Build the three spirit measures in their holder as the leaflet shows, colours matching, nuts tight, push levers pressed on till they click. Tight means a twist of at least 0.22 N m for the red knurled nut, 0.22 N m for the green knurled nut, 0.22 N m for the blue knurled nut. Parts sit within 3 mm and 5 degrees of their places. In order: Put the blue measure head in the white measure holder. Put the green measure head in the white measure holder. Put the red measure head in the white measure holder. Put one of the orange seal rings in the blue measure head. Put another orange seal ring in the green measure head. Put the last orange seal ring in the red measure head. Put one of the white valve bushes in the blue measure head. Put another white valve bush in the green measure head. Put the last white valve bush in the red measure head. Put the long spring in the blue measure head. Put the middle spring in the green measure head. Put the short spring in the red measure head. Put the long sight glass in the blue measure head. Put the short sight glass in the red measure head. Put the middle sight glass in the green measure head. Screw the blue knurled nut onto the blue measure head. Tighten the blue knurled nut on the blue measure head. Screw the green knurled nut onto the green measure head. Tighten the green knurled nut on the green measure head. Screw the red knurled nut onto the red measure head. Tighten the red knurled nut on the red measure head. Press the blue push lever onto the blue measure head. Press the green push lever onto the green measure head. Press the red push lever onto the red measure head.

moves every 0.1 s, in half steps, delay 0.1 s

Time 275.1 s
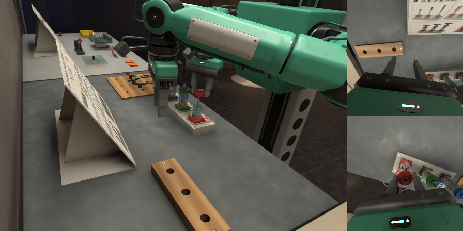C529 R526583441500600500415500552040e475525518 L494571384500600500478500597049e580529350

hold
R499498503
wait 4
R498500501
R497500499
R498500497
R499500498
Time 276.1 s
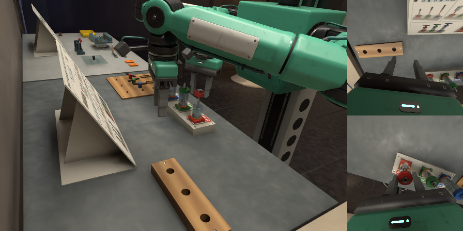C529 R526583441500600500415500552040e475525518 L494571384500600500478500597049e580529350

hold
R501500502
R501502502
R501504502
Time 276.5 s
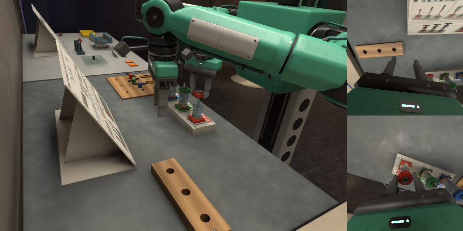C529 R525583441500600500415500552040e475525518 L494571384500600500478500597049e580529350

hold
R501502502
R501504502
R501504502
